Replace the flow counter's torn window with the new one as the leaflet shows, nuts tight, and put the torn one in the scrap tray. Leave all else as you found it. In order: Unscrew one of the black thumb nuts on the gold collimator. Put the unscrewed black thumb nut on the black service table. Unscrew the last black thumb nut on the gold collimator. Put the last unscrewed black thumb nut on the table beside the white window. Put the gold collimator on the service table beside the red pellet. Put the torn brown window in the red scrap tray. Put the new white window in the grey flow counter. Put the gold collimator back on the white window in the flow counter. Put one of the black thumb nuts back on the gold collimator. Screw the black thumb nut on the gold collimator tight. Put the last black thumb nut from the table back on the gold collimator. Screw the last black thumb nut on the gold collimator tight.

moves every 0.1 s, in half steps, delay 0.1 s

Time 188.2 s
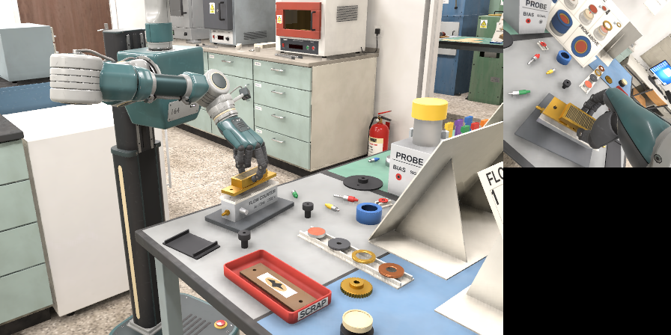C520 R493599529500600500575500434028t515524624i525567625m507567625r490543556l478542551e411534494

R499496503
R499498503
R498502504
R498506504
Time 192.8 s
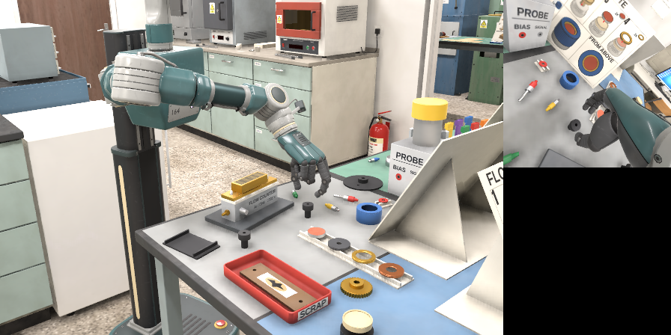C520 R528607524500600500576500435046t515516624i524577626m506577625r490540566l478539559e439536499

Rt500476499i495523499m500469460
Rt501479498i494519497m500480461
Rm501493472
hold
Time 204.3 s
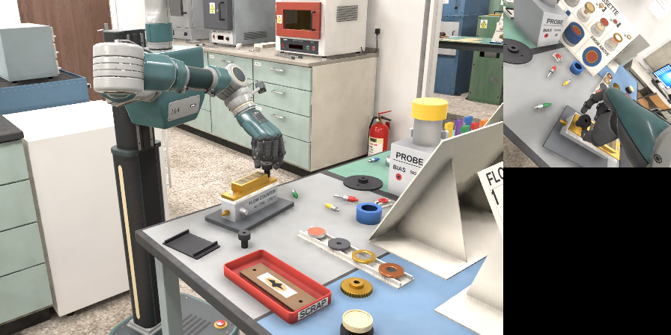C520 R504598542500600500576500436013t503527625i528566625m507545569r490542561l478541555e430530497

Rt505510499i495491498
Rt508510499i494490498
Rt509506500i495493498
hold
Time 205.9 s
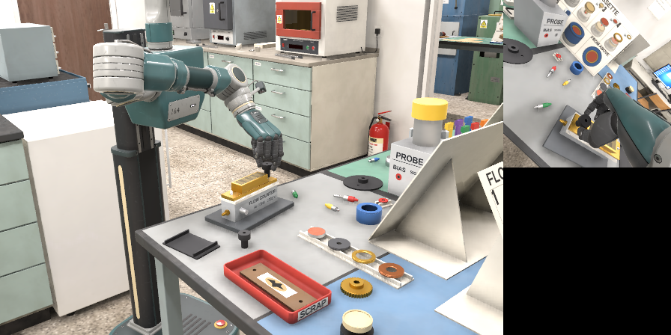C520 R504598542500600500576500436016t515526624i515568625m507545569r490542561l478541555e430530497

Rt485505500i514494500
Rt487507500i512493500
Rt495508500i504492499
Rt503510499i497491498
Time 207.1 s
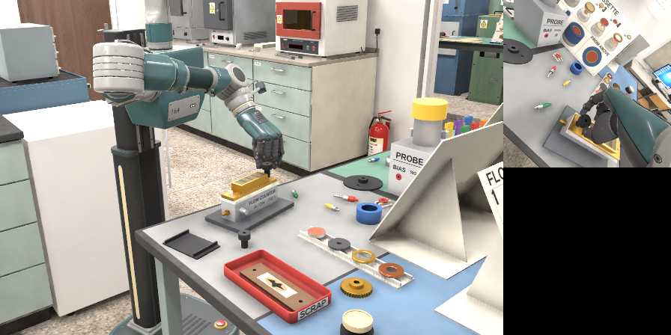C520 R504598542500600500576500436007t505531624i524562625m507545569r490542561l478541555e430530497

Rt511509497i494492497
Rt509510497i495491497
Rt504500500i496500500
Rt502497500i499503500
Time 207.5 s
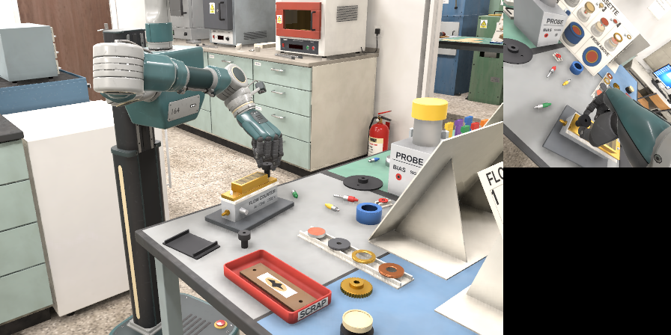C520 R504598542500600500576500436011t514528624i516565625m507545569r490542561l478541555e430530497

Rt501496500i500504500
Rt498497500i503503500
Rt491500500i508500500
Rt486504500i513496500
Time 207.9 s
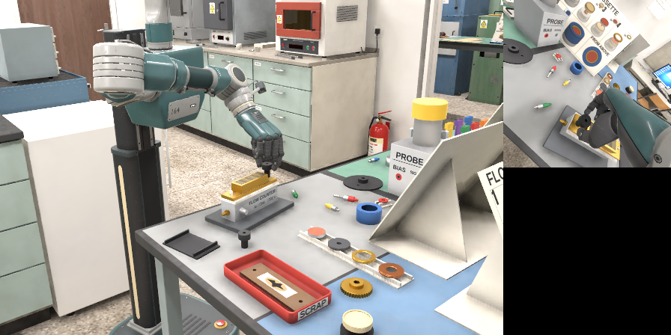C520 R504598542500600500576500436017t514525624i517569625m507545569r490542561l478541555e430530497

Rt486507500i513493500
Rt492508499i507492499
Rt500509499i500491499
Rt507511499i496490498
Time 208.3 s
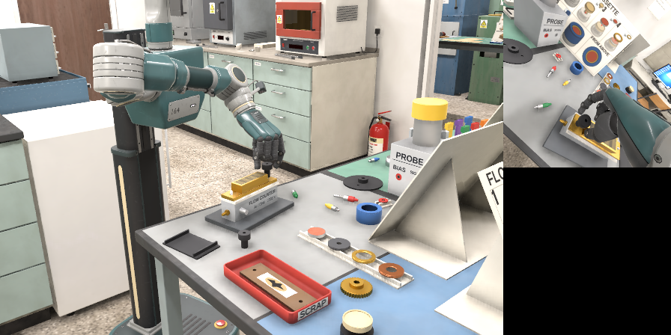C520 R504598542500600500576500436006t499532624i531561625m507545569r490542561l478541555e430530497

Rt508510499i494490498
Rt509506500i495493498
hold
Rt510505499i495494497
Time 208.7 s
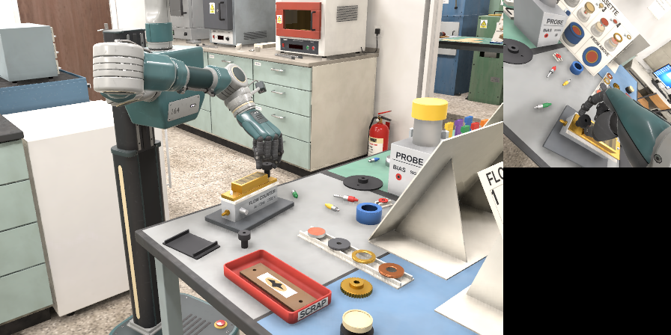C520 R504598542500600500576500436003t502534624i528559625m507545569r490542561l478541555e430530497

Rt511506498i494494497
Rt512506498i493494497
Rt512507498i494493497
Rt511509498i494492497
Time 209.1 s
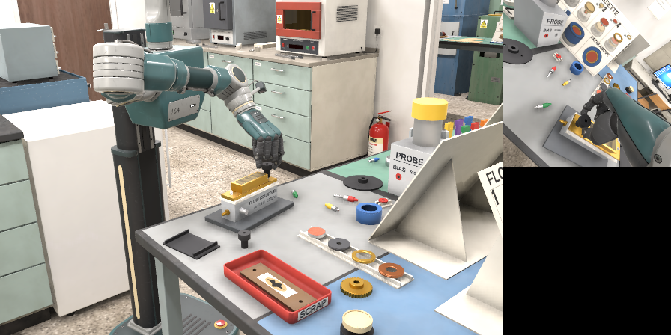C520 R504598542500600500576500436009t507530624i522563625m507545569r490542561l478541555e430530497

Rt510510497i495491497
hold
Rt503499499i498501499
Rt501496500i500504500
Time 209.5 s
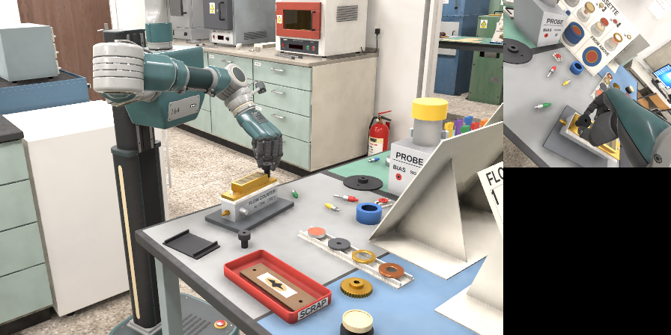C520 R504598542500600500576500436011t515528624i515565625m507545569r490542561l478541555e430530497

Rt499496500i501504500
Rt494498500i506502500
Rt488502500i512498500
Rt485506500i514494500
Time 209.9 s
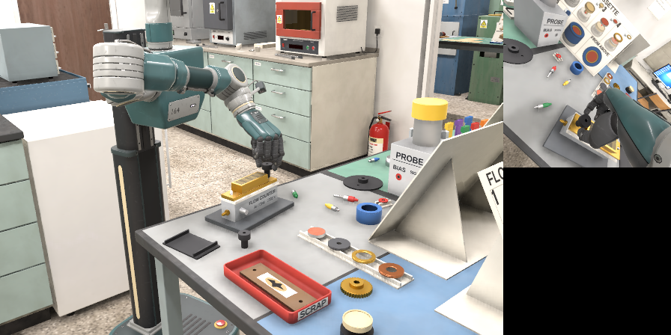C520 R504598542500600500576500436017t514525624i517569625m507545569r490542561l478541555e430530497

Rt489508500i510492500
Rt497509499i503492499
Rt505510499i497490498
Rt508510499i494490498
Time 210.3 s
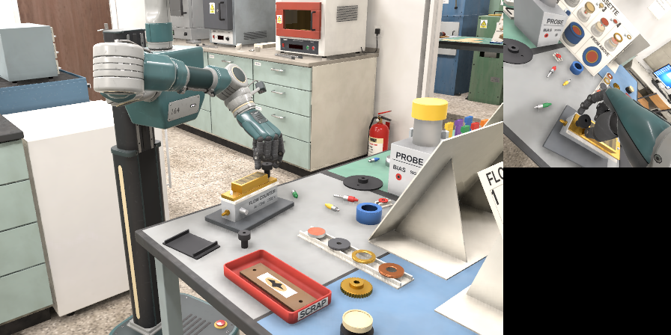C520 R504598542500600500576500436004t500533624i530560625m507545569r490542561l478541555e430530497

Rt509506500i495493498
hold
Rt509506499i495494497
Rt510506498i494494497
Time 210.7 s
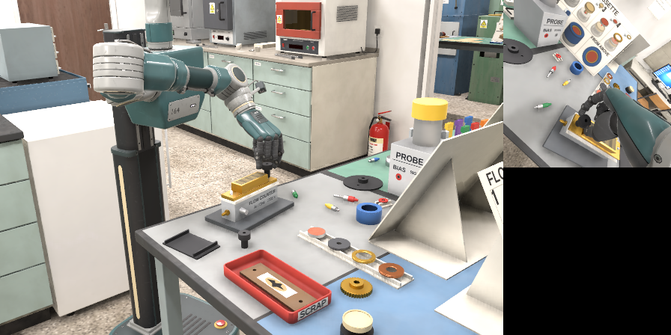C520 R504598542500600500576500436003t502534624i528559625m507545569r490542561l478541555e430530497

Rt511506498i493494497
Rt512507498i494493497
Rt512508498i494492497
Rt511509497i495491497
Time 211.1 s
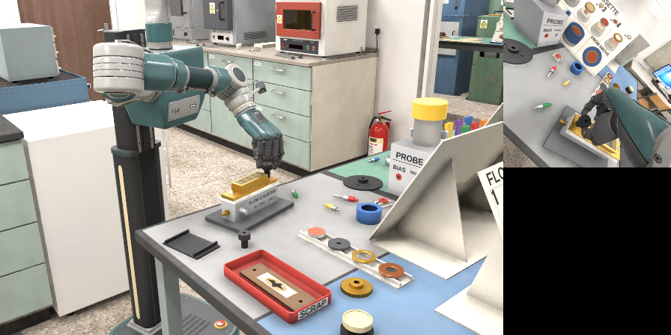C520 R504598542500600500576500436009t508529624i521564625m507545569r490542561l478541555e430530497

Rt509510497i496491497
Rt503500500i497500500
Rt502497500i499503500
Rt501496500i500504500
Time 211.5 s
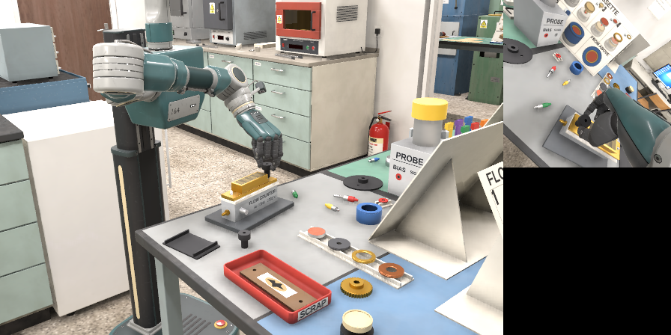C520 R504598542500600500576500436012t515527625i515566625m507545569r490542561l478541555e430530497

Rt497497499i504503499
R499500503t490500500i510500500
Rt485505500i514495500
Rt486508500i512493500
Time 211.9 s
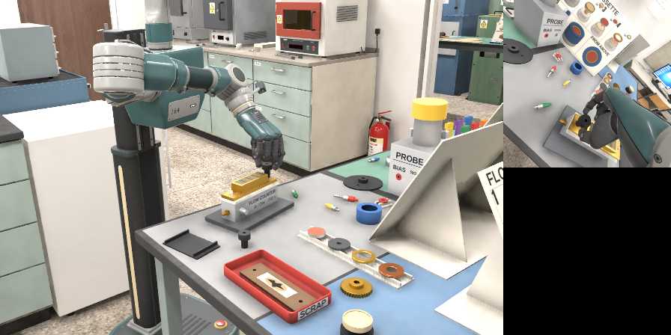C520 R504598542500600500576500436017t509525624i522569625m507545569r490542561l478541555e430530497

Rt493508499i505492499
Rt502509499i499491498
Rt508510499i495490498
Rt510507500i495492498
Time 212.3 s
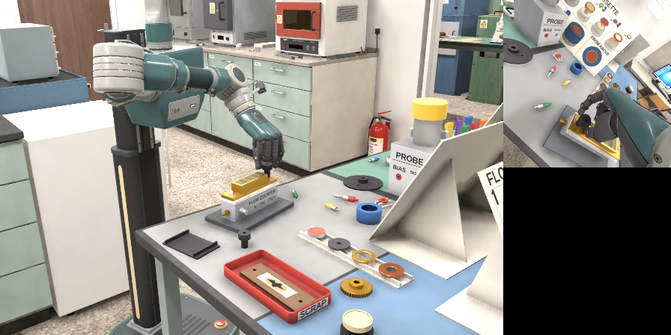C520 R504598542500600500576500436003t500534624i530559624m507545569r490542561l478541555e430530497

hold
Ri495494498
Rt509506499i494494498
Rt510506498i493494497
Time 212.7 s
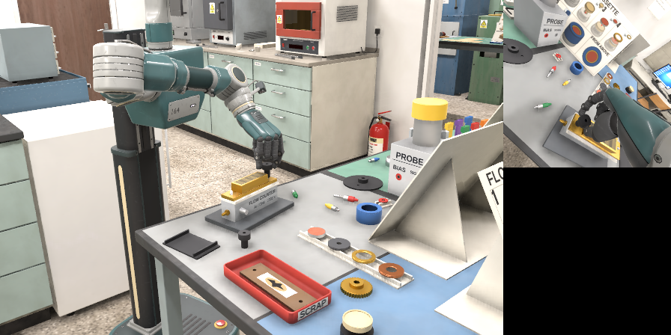C520 R504598542500600500576500436004t502533624i527560625m507545569r490542561l478541555e430530497

Rt511506498i493494497
Rt512507498i494493497
Rt512509497i495492497
Ri496491497
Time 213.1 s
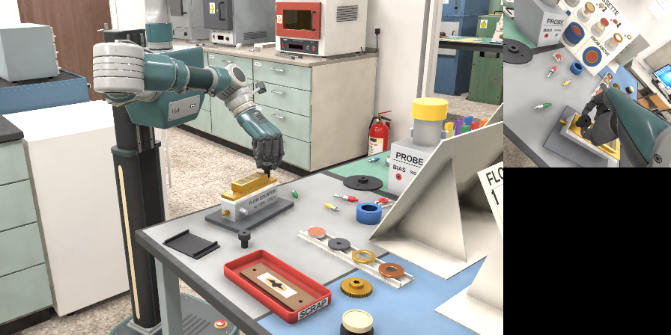C520 R504598542500600500577500436010t509529625i520564625m507545569r490542561l478541555e430530497

Rt505500500i496500500
Rt502498500i498502500
Rt501496500i499504500
Rt499497499i502503499
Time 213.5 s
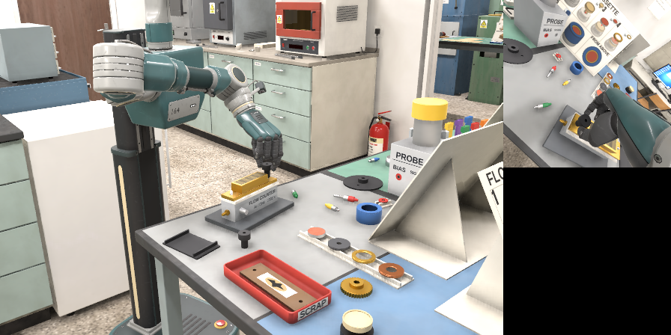C520 R504598542500600500576500436014t515527624i515567625m507545569r490542561l478541555e430530497

Rt492499500i507501500
Rt487503500i513497500
Rt485507500i514493500
Rt491508500i509492500
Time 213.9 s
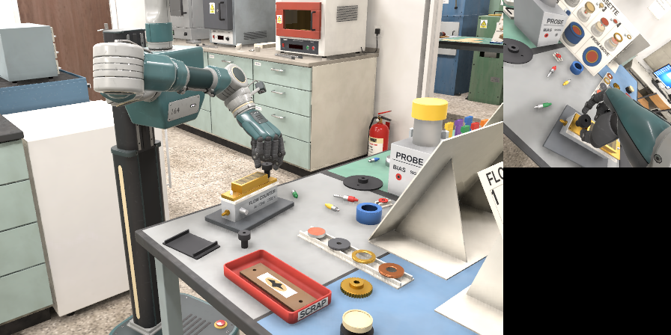C520 R504598542500600500576500436015t505526624i525567625m507545569r490542561l478541555e430530497

Rt499509499i502492499
Rt506510499i496490498
Rt508510499i494490497
Rt509506500i495493498
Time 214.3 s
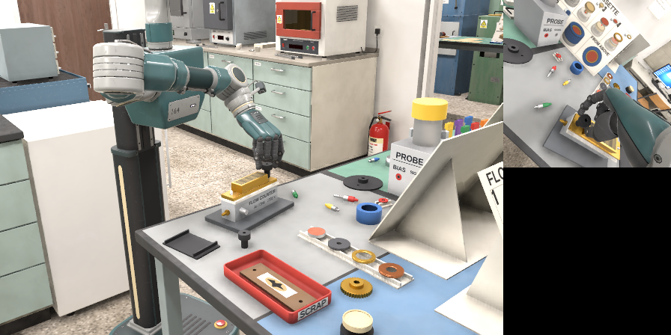C520 R504598542500600500576500436002t501535624i530559624m507545569r490542561l478541555e430530497

Ri495494498
Rt509505499i494494498
Rt510505498i494494497
Rt511506498i493494497
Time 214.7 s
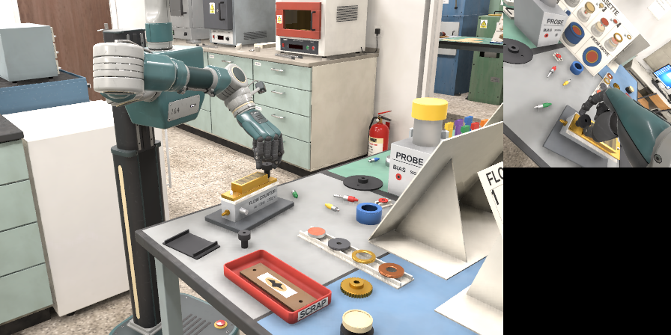C520 R504598542500600500576500436004t503533624i527560625m507545569r490542561l478541555e430530497

Rt512507498i494493497
Rt512508498i494492497
Ri495491497
Rt508510497
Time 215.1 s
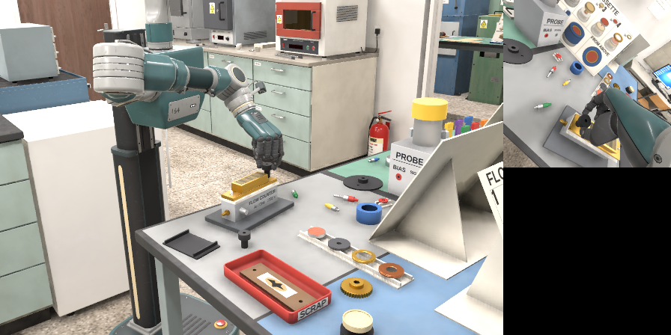C520 R504598542500600500576500436011t512528625i519565625m507545569r490542561l478541555e430530497

Rt503499500i498501500
Rt501496500i499504500
Ri500504500
Rt495498499i505502499
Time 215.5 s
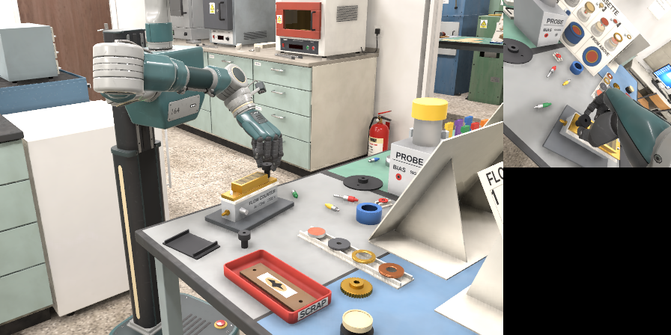C520 R504598542500600500576500436015t515526625i515568625m507545569r490542561l478541555e430530497

Rt489501500i511498500
Rt485505500i514494500
Rt487507500i511493500
Rt495509499i504492499
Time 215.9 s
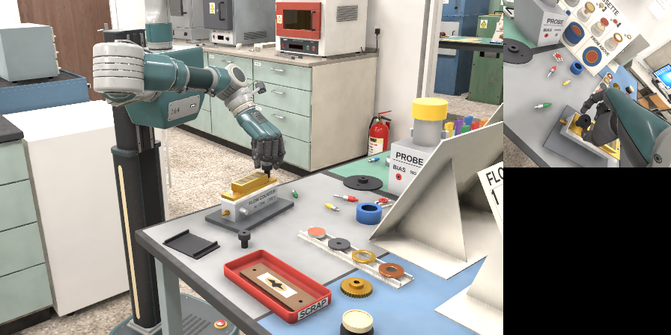C520 R504598542500600500576500436012t502527625i528565625m507545569r490542561l478541555e430530497

Rt504510499i498491498
Rt508511499i494490498
Rt509507500
Ri495493498
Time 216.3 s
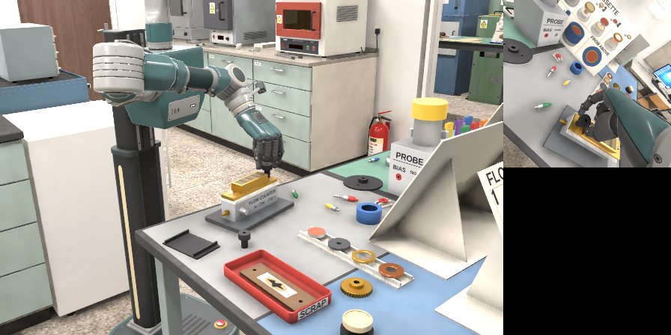C520 R504598542500600500576500436002t501534624i529559625m507545569r490542561l478541555e430530497

Rt509506499i495494497
Rt510506498i495494497
Rt511506498i494494497
Rt512506498i494493497
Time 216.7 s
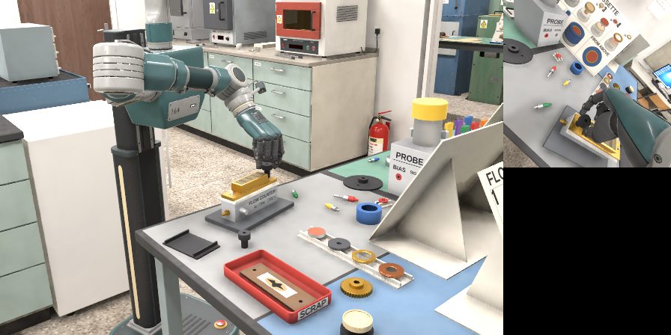C520 R504598542500600500576500436006t504532624i526561625m507545569r490542561l478541555e430530497

Rt512507498i494493497
Rt511509497i494492497
Rt509510497
Rt504500500i496500500
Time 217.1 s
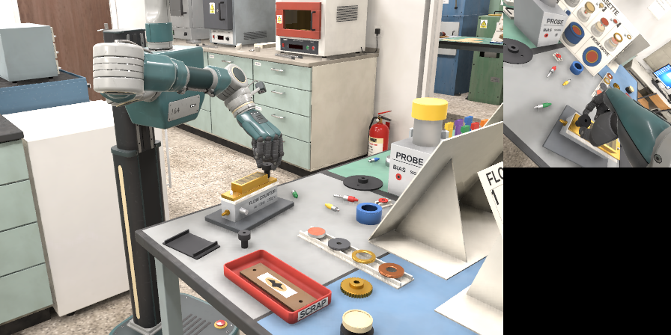C520 R504598542500600500576500436011t513529624i517565625m507545569r490542561l478541555e430530497

Rt502497500i499503500
Rt501496500i500504500
Rt498497500i503503500
Rt491500500i508500500
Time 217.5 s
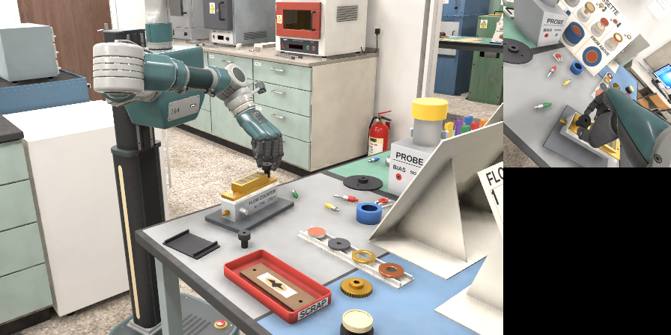C520 R504598542500600500576500436016t515525624i516568625m507545569r490542561l478541555e430530497

Rt486504500i513496500
Rt485507500i513493500
Rt492508499i508492499
Rt500509499i500491499
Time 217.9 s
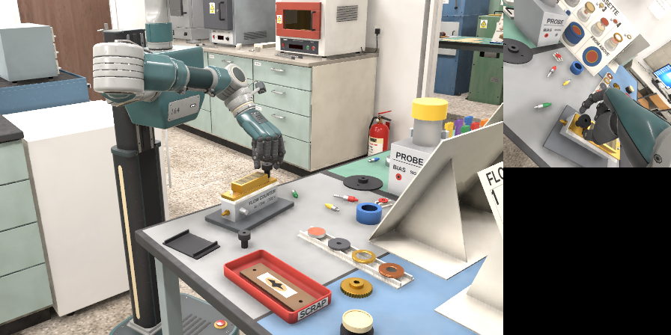C520 R504598542500600500576500436010t500529625i530564625m507545569r490542561l478541555e430530497

Rt507510499i495490498
Rt508510499i494490498
Rt509506500i495493498
Ri495494498
Rt510505499i495494497
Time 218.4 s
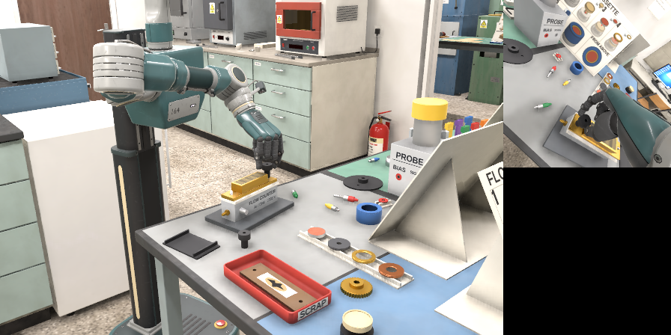C520 R504598542500600500576500436002t501534624i529559625m507545569r490542561l478541555e430530497

Rt511506498i494494497
Rt511506498i493494497
Rt512507498i493493497
Rt511508498i494492497
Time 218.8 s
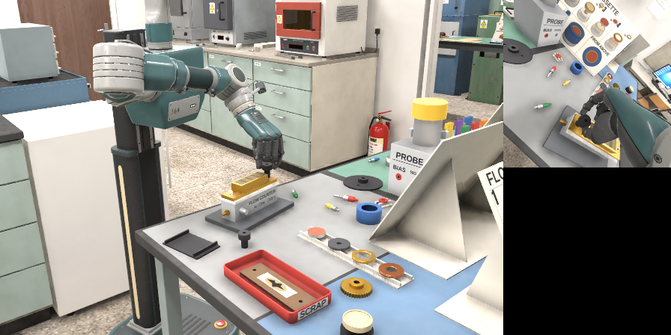C520 R504598542500600500577500436008t506531624i524563625m507545569r490542561l478541555e430530497

Rt510510497i496491497
hold
Rt503499499i498501499
Rt501496500i499504500
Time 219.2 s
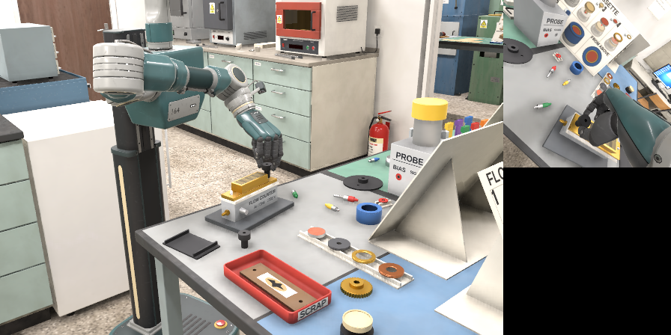C520 R504598542500600500576500436011t515529624i516565625m507545569r490542561l478541555e430530497

Rt499496500i500504500
Rt494498500i506501500
Rt488502500i512498500
Rt485506500i514494500
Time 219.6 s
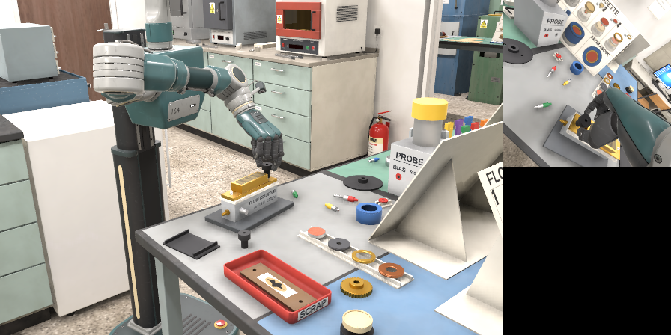C520 R504598542500600500576500436017t514525624i517569625m507545569r490542561l478541555e430530497

R499500503t489508500i510493500
Rt497509499i503492499
Rt505510499i497490498
Rt508510499i494489497
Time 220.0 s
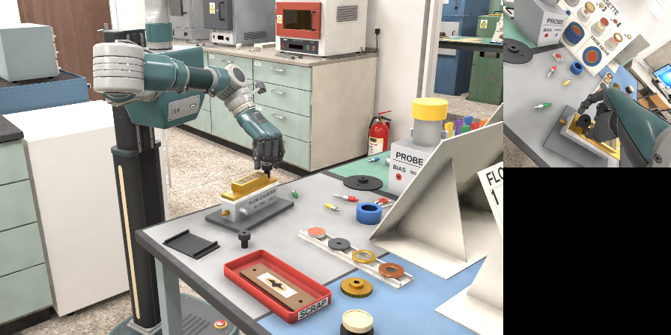C520 R504598542500600500576500436006t499532624i531561625m507545569r490542561l478541555e431530497

Rt509506500i495493498
Ri495493498
Rt509505499i495494498
Rt510505498i494494497
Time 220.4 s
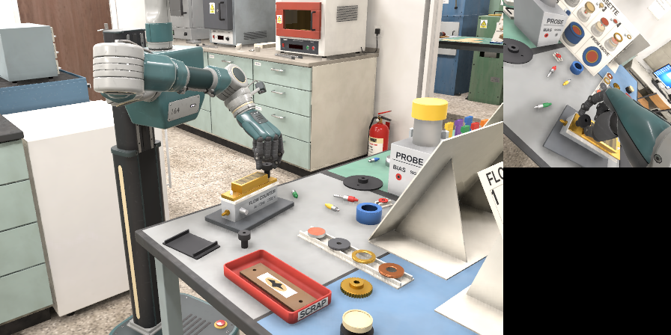C520 R504598542500600500576500436003t502534624i528559625m507545569r490542561l478541555e431530497

Rt511506498i493494497
Rt511507498i493493497
Rt511508498i494492497
Rt510509497i495491497
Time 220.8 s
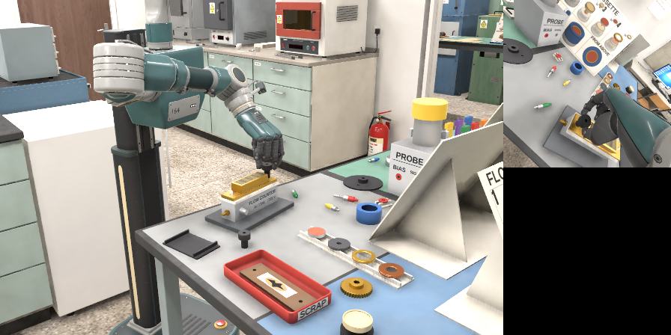C520 R504598542500600500577500436009t507530624i522564625m507545569r490542561l478541555e430530497

Rt509510497
Rt504500500i497500500
Rt502496500i499503500
Ri500504500
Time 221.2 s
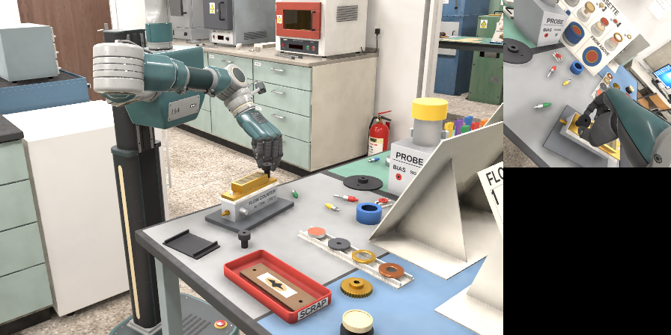C520 R504598542500600500576500436012t515528624i515566625m507545569r490542561l478541555e430530497

Rt497497499i504502499
Rt490500500i510499500
Rt485505500i514495500
Rt486507500i512493500
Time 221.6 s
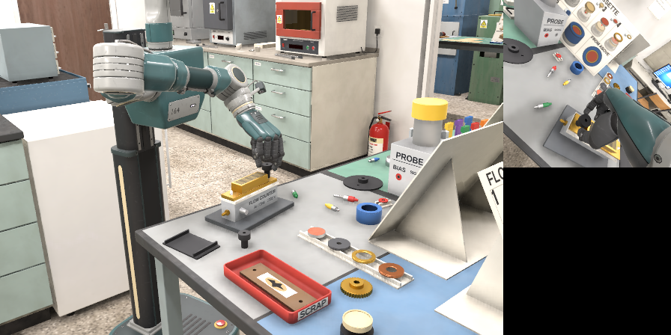C520 R504598542500600500576500436017t512525624i520569625m507545569r490542561l478541555e430530497

Rt494508499i506492499
Rt502509500i499491499
Rt507511499i494490498
Rt509507500
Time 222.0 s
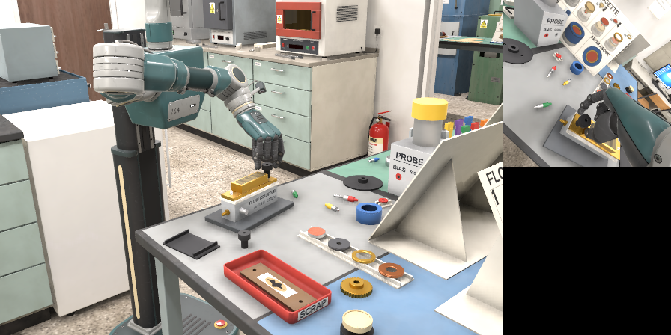C520 R504598542500600500576500436004t500533624i531560624m507545569r490542561l478541555e431530497

hold
Rt509505499i496493497
Rt510505499i495494497
Rt510506498i493494497
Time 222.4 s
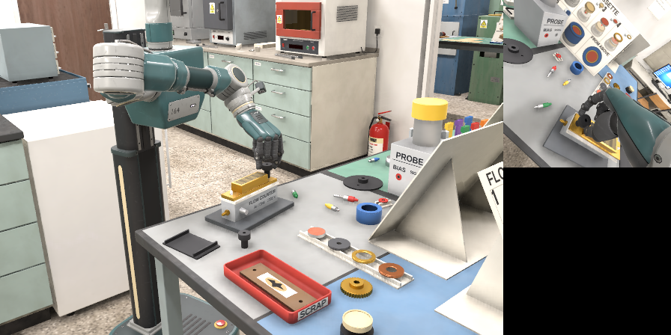C520 R504598542500600500576500436003t502534624i528560625m507545569r490542561l478541555e430530497

Rt511506498i493494497
Rt511507498i493493497
Rt511509498i494491497
Rt509510497
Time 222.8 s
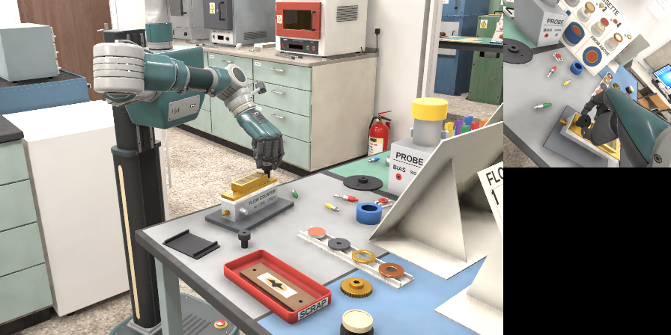C520 R504598542500600500577500436010t509529624i521564625m507545569r490542561l478541555e430530497

Rt504500500i496500500
Rt502498499i499502499
Rt501496499i499504499
Rt499497500i502503500
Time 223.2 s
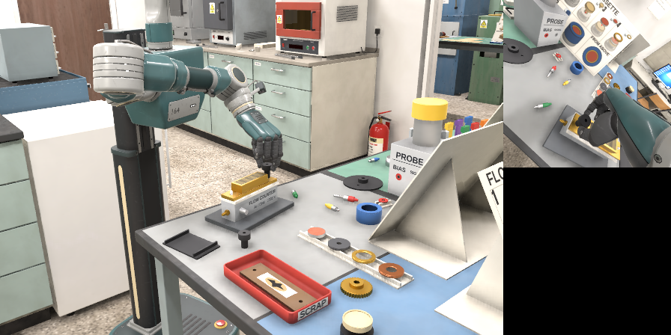C520 R504598542500600500576500436013t515527624i515567625m507545569r490542561l478541555e430530497

Rt493499500i507500500
Rt487503500i513496500
Rt485507500i514493500
Rt490508500i509493500
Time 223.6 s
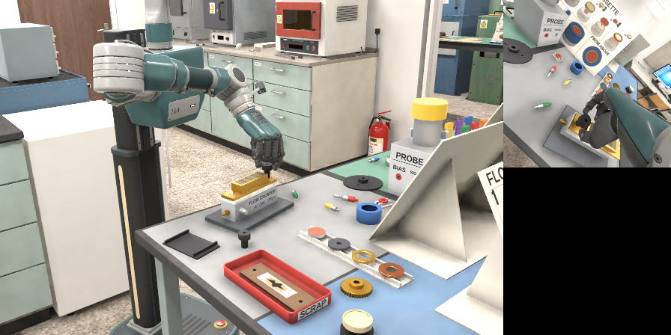C520 R504598542500600500576500436015t508526624i523568625m507545569r490542561l478541555e430530497

Rt498509500i501492499
Rt506510499i496490498
Rt509510499i494490498
Rt509506499i495493498
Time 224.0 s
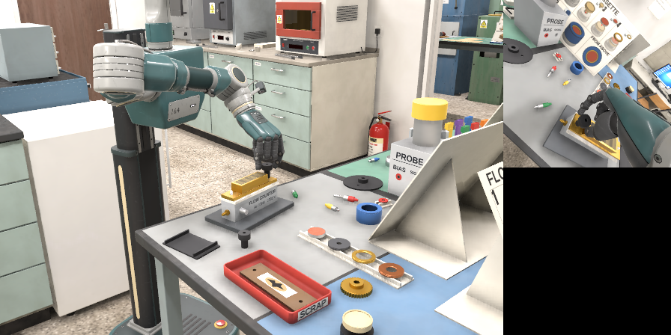C520 R504598542500600500576500436002t500535624i530559624m507545569r490542561l478541555e431530497

hold
Rt509505499i495494497
Rt510505499i494494497
Rt511506498i493494497
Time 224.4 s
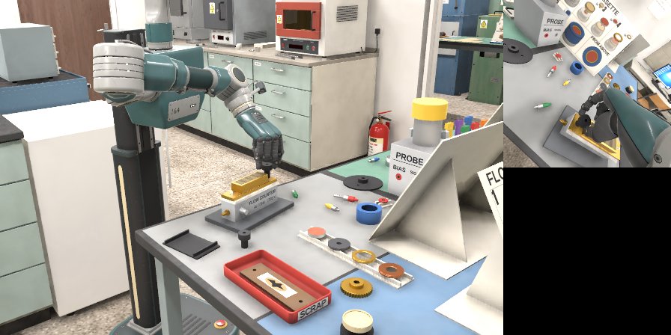C520 R504598542500600500576500436004t502533624i527560625m507545569r490542561l478541555e430530497

Rt512507498i493493497
Rt512508497i494492497
Ri495491497
Rt509510497
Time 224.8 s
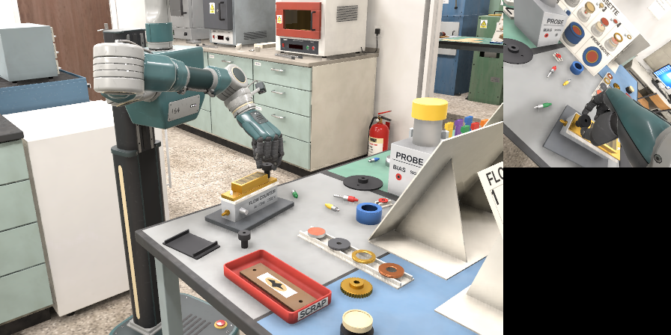C520 R504598542500600500576500436010t510529624i519565625m507545569r490542561l478541555e430530497

Rt504499500i498500500
Rt501496500i499504500
Ri500504500
Rt495498500i505502500
